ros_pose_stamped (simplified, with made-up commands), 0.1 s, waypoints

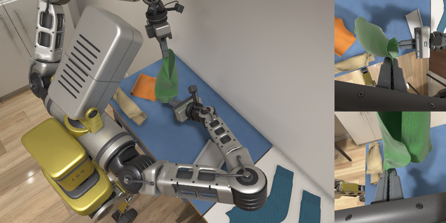R 373 -85 1011, 12 82 -56, 99 -14 0, 2. L 405 9 1191, 1 -39 -92, -50 -80 33, 2. Base. Camera -84 -361 1789, 45 28 -85, 67 -73 11
right_pose: {position: {x: 0.3732, y: -0.0845, z: 1.0114}, orientation: {x: -0.667, y: -0.581, z: -0.354, w: 0.305}}
right_gripper: {position: 0.0017}
left_pose: {position: {x: 0.4051, y: 0.0089, z: 1.1911}, orientation: {x: 0.947, y: -0.253, z: 0.055, w: 0.190}}
left_gripper: {position: 0.0018}
base: {forward: 0.0000, left: 0.0000, turn_left: 0.000}

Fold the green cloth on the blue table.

right_pose: {position: {x: 0.3762, y: -0.1029, z: 1.0195}, orientation: {x: -0.671, y: -0.601, z: -0.323, w: 0.288}}
right_gripper: {position: 0.0006}
left_pose: {position: {x: 0.4051, y: 0.0099, z: 1.1851}, orientation: {x: 0.956, y: -0.168, z: 0.042, w: 0.237}}
left_gripper: {position: 0.0030}
base: {forward: -0.0002, left: 0.0000, turn_left: 0.000}
